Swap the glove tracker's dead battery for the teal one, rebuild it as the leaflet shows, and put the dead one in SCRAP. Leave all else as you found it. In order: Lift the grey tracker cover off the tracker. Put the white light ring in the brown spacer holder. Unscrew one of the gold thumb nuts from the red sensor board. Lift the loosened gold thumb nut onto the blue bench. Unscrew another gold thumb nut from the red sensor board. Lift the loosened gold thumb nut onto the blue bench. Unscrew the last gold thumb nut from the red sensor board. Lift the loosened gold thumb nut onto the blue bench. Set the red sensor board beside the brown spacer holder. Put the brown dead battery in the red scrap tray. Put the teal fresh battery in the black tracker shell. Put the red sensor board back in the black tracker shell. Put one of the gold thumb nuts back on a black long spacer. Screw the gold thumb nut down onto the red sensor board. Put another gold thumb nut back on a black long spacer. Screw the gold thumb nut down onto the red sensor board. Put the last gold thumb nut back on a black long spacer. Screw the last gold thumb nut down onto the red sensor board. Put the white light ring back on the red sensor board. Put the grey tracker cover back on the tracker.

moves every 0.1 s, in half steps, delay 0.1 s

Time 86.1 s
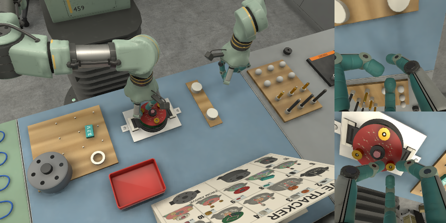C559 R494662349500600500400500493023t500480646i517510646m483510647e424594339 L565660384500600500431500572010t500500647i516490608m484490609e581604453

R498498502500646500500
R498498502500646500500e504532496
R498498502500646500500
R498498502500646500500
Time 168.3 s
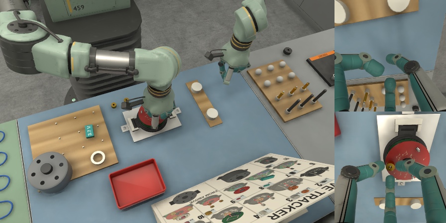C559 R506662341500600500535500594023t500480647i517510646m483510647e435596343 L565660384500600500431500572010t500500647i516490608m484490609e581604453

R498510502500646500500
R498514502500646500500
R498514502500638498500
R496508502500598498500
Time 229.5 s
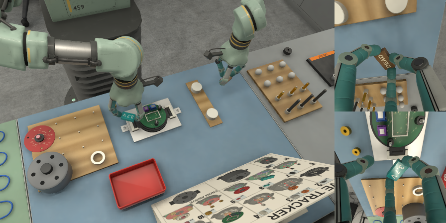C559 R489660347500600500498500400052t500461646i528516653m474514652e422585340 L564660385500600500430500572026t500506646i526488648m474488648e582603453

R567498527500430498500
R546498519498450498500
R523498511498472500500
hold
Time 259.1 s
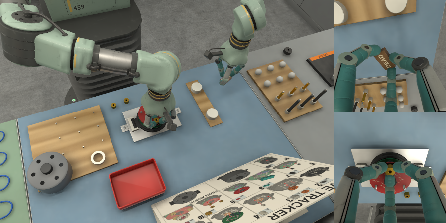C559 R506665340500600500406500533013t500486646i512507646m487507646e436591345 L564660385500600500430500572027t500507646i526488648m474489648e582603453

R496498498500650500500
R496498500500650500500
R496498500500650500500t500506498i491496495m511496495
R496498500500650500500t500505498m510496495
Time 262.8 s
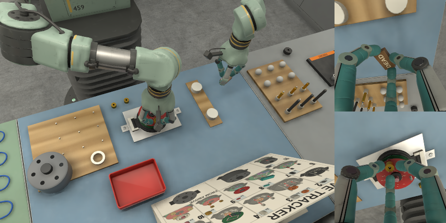C559 R506661340500600500405500530023t500480646i517510647m483510646e436590345 L564660385500600500430500572027t500507646i526488648m474489648e582603453

R496498502500364500500
R496498502500364500500
R498498502500362498500
R498498500500362498500
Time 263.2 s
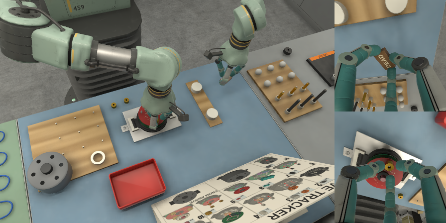C559 R506661340500600500413500451023t500480646i517510647m483510646e436588346 L564660385500600500430500572027t500507646i526488648m474489648e582603453

R498500500500362500500
R496506502500364500500
R498510502500372500500
R496514502500410500500
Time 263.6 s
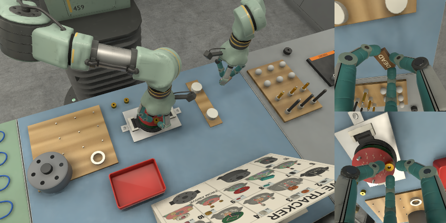C559 R506662340500600500476500403023t500480646i517510647m483510646e436588346 L564660385500600500430500572027t500507646i526488648m474489648e582603453

R496514502500452500500
R496510502
R498504502
hold
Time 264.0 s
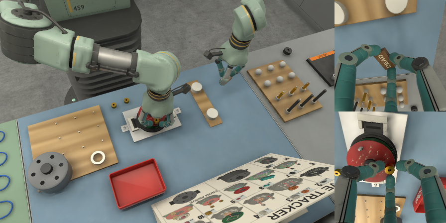C559 R506665340500600500497500400023t500480646i517510647m483510646e437590346 L564660385500600500430500572027t500507646i526488648m474489648e582603453

hold
hold
R496496502500504500500t500504500i496498500m503498500
R496496502500512500500t500505500m504498500
R496496500500526500500t500501500i499500500m501500500
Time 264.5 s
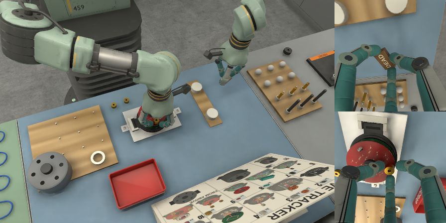C559 R506665340500600500496500400020t500482647i516509647m484509647e437590346 L564660385500600500430500572027t500507646i526488648m474489648e582603453

R496498500498546500500t500503499i496498498m504498498
R496498500498580498500t500506497i492496496m507496496
R496498502500610498500t500509496i490494495m509494495
R494498501500630498500t500508496
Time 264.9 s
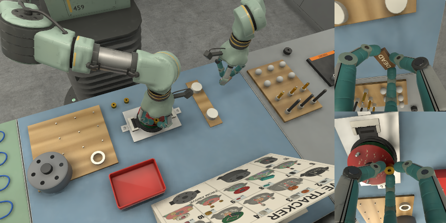C559 R506665340500600500463500407014t500483647i512507646m488507645e436590345 L564660385500600500430500572027t500507646i526488648m474489648e582603453

R494498501500636500500
R494496501500638500500t500509496m507495496
R496496502500638500500e500514498
R496496502500638500500
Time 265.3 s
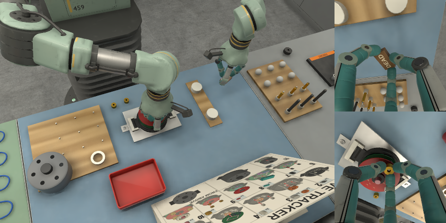C559 R505665340500600500407500463013t500483646i512507645m489507645e436591345 L564660385500600500430500572027t500507646i526488648m474489648e582603453

R496496502500638500500
R496496502500638500500
R496496502500640500500
R496496502500640500500
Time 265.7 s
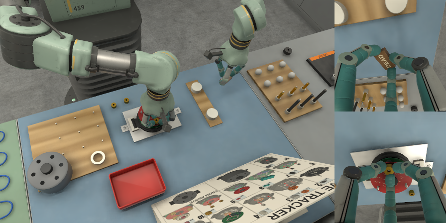C559 R505665341500600500410500543013t500483646i511507645m488507645e435592344 L564660385500600500430500572027t500507646i526488648m474489648e582603453

R496496502500638500500
R496498502500638500500
R496498502500638500500
R496498502500640500500
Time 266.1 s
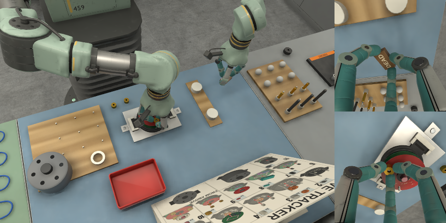C559 R505665341500600500472500596013t500484646i511507645m488507645e435594344 L564660385500600500430500572027t500507646i526488648m474489648e582603453

R496498502500638500500
R496498502500638500500e504520498
R496498502500638500500i493494496m509493496
R498498500500640500500
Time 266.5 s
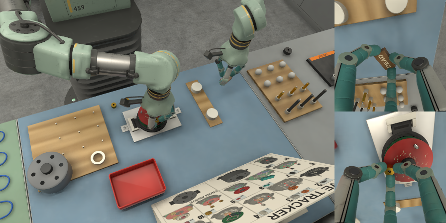C559 R506665341500600500552500586013t500485646i511508645m488508645e435596343 L564660385500600500430500572027t500507646i526488648m474489648e582603453

R498496500500640500500
R496498500500638500500
R496498500500630500500
R496498502500592500500
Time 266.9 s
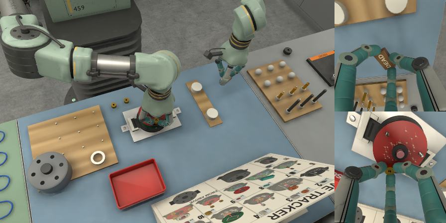C559 R506665341500600500598500519013t500485646i512507646m488508646e435599343 L564660385500600500430500572027t500507646i526488648m474489648e582603453

R496498502500548500500
hold
hold
hold
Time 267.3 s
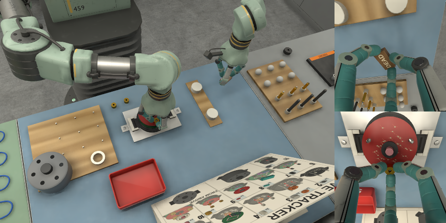C559 R506665341500600499599500488013t500485646i512507646m489508646e435599343 L564660385500600500430500572027t500507646i526488648m474489648e582603453

R496492502t500505498i493495496m506494496
R494486501500492500500t500502499i498498499m502498499
R494480501500472500500t500499500i501500500m499500500
R494478501500448500500t500498500i502501500m498501500
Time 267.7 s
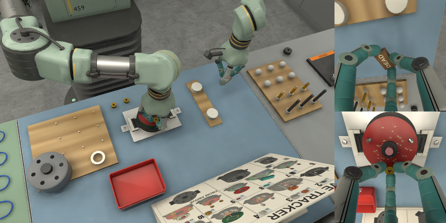C559 R506663341500600500600500493015t500483646i513508646m488508646e435598343 L564660385500600500430500572027t500507646i526488648m474489648e582603453

R496480502500414500500t500498500i502501500m497502500
R496488502500386500500t500498500i502502500m497502500
R498494502500370500500t500498500i503502500m497502500
R498496502500364500500m497501501
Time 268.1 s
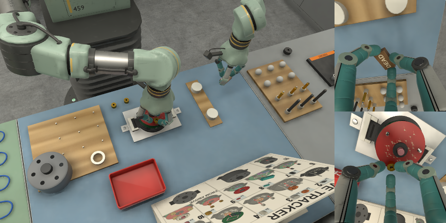C559 R505661340500600500591500542019t500482646i515509646m486509646e435596343 L564660385500600500430500572027t500507646i526488648m474489648e582603453

R498496502500362500500
R496496502500362500500
R496496502500362500500
R498498502500362500500
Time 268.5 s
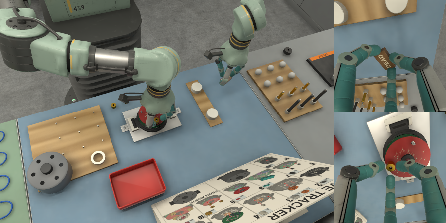C559 R505661340500600500520500598023t500480646i517510646m483510647e435593344 L564660385500600500430500572027t500507646i526488648m474489648e582603453

R498498502500362500500
R498498502500362500500
R496498502498362500500
R496496502498362500500
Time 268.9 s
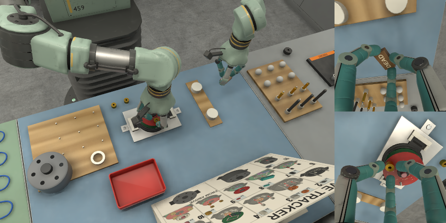C559 R505661340500600500441500581023t500480646i517510646m483510647e436591345 L564660385500600500430500572027t500507646i526488648m474489648e582603453

R496496502500362500500
R498496502500364500500
R498498502500364500500
R498498502500362500500
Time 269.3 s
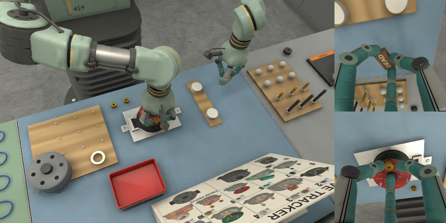C559 R505661341500600500402500522023t500480646i517510646m483510647e436590345 L564660385500600500430500572027t500507646i526488648m474489648e582603453

R496498502500362500500
R498498502500362500500
R498498502500362500500
R498500502500362500500
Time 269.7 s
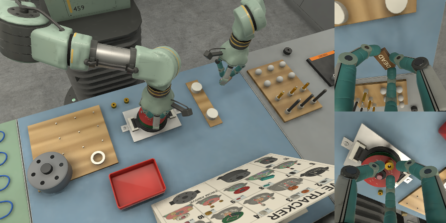C559 R505661341500600500425500434023t500480646i517510646m483510647e436588346 L564660385500600500430500572027t500507646i526488648m474489648e582603453

R496504502500362500500
R496512502500370500500
R496516502500408500500
R498516500
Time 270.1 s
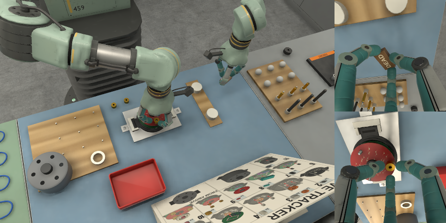C559 R505663341500600500485500401023t500480646i517510646m483510647e436588346 L564660385500600500430500572027t500507646i526488648m474489648e582603453

R498508502
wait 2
Rt500499501i501500501
hold
Rt500504500i497498500m504497500
R496498502500506500500t500504500i496497500
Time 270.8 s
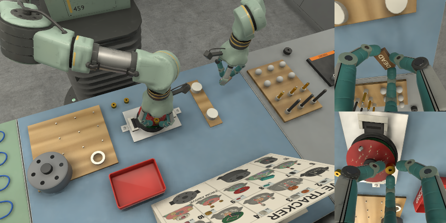C559 R505664341500600500497500400023t500481646i518510647m483510647e436590346 L564660385500600500430500572027t500507646i526488648m474489648e582603453

R496498502500518500500t500502500i497498500m502499500
R496498500500534500500t500503499i495497498m504498498
R496498502500562500500t500506497i492496496m507496496
R496498502500594498500t500504498i495498497m504498498
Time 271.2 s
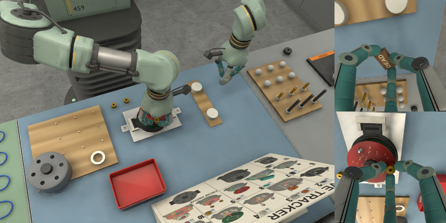C559 R505665341500600500487500401016t500484647i515508647m487508646e436590346 L564660385500600500430500572027t500507646i526488648m474489648e582603453

R496498502500620498500t500504499i495498498m503498499
R496496502500634500500t500505498i494497497m503498498
R496496502500638500500t500506498i492496497m504497498e504516496
R498498502500638500500t500507497i491496496m505497497
